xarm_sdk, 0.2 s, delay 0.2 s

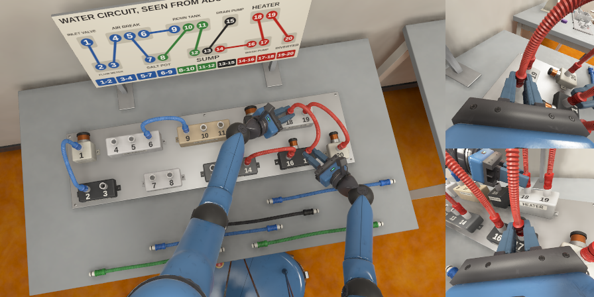R 574 -14 88, 47 77 -43, 86 -52 1, 20. L 676 101 115, 68 -60 -43, -66 -75 1, 20. Base. Camera 232 186 1361, 20 7 -98, 33 -94 0
right.set_servo_cartesian([574.5, -14.1, 88.5, 179.0, -64.8, 59.8])
right.set_gripper_position(181)
left.set_servo_cartesian([676.1, 100.6, 115.4, 179.3, -64.8, -40.4])
left.set_gripper_position(179)
base.move(0.0, 0.0, 0.0)

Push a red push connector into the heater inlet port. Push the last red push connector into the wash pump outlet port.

right.set_servo_cartesian([573.9, -14.5, 90.4, 179.0, -64.8, 59.9])
right.set_gripper_position(317)
left.set_servo_cartesian([675.5, 100.4, 117.4, 179.2, -64.7, -40.3])
left.set_gripper_position(314)
base.move(-0.3, 0.1, 0.0)
